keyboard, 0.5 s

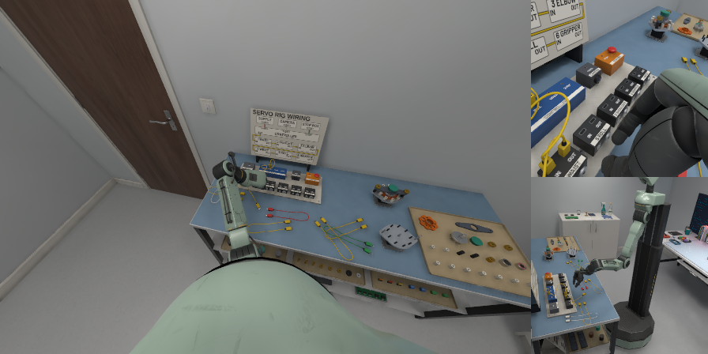R -40 724 579, 1 92 40, 100 1 -3, 6, tips 20 38 148, 21 74 150, 8 52 85, -14 48 77. Base. Head -8 50. Camera 854, 0 76 65, 100 0 0

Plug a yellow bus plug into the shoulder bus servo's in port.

> a5 f27 s59 k26 q18 l3 index 0 1 0 middle -1 0 3
